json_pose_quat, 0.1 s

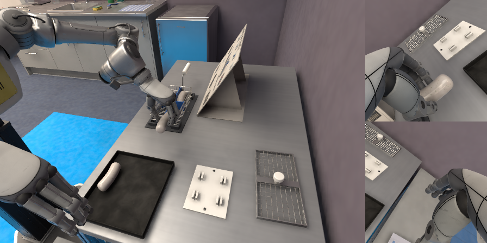R 585 -221 258, 0 0 -100, 100 0 0, 104, tips 9 -10 133, 25 112 135, 7 113 135, -11 113 131. L 613 190 119, 0 0 -100, -100 8 0, 28, tips 15 -28 135, 26 -73 136, 7 -72 135, -11 -46 60. Base. Camera 873 -338 583, -27 73 -63, 95 29 -7
{"right": {"position": [0.585, -0.221, 0.258], "rotation": [0.001, -0.707, -0.707, 0.000], "gripper": 0.104, "thumb": [0.009, -0.010, 0.133], "index": [0.025, 0.112, 0.135], "middle": [0.007, 0.113, 0.135], "ring": [-0.011, 0.113, 0.131]}, "left": {"position": [0.613, 0.190, 0.119], "rotation": [0.000, 0.677, -0.736, -0.001], "gripper": 0.028, "thumb": [0.015, -0.028, 0.135], "index": [0.026, -0.073, 0.136], "middle": [0.007, -0.072, 0.135], "ring": [-0.011, -0.046, 0.060]}, "base": [0.000, 0.000, 0.000]}

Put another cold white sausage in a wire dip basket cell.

{"left": {"position": [0.600, 0.241, 0.116], "rotation": [0.000, 0.687, -0.726, -0.001], "gripper": 0.013, "thumb": [0.016, -0.040, 0.132], "index": [0.024, -0.067, 0.134], "middle": [0.007, -0.066, 0.133]}}
